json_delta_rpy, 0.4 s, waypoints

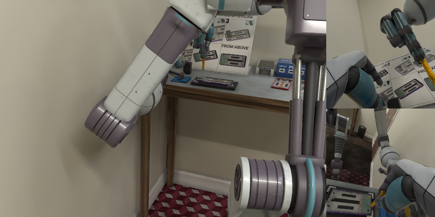R 635 253 942, -10 -5 -99, -86 50 6, 0, tips 22 50 153, 25 66 154, 9 56 79. L 707 349 903, 88 -31 -36, -41 -10 -91, 12, tips 22 -35 154, 23 -82 155, 9 -54 92. Base. Camera -817 214 1254, 92 13 -37, 15 -99 3

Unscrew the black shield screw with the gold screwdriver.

{"right": {"position": {"x": 2.7, "y": 0.2, "z": 3.0}, "rotation": {"roll": 1.2, "pitch": 0.5, "yaw": -35.4}, "thumb": {"thumb_x": 3.2, "thumb_y": 15.6, "thumb_z": -5.3}, "index": {"index_x": 2.5, "index_y": -16.0, "index_z": -6.3}, "middle": {"middle_x": 0.0, "middle_y": 0.0, "middle_z": 0.5}}, "left": {"position": {"x": 0.2, "y": 0.1, "z": 1.5}, "rotation": {"roll": 0.0, "pitch": -0.1, "yaw": 0.1}, "grip": 0.11, "thumb": {"thumb_x": 0.2, "thumb_y": 0.2, "thumb_z": 0.0}, "index": {"index_x": -0.1, "index_y": -0.1, "index_z": 0.0}, "middle": {"middle_x": -0.1, "middle_y": -0.3, "middle_z": 0.3}}, "base": {"forward": 0.0, "left": 0.2, "turn_left": 0.0}}
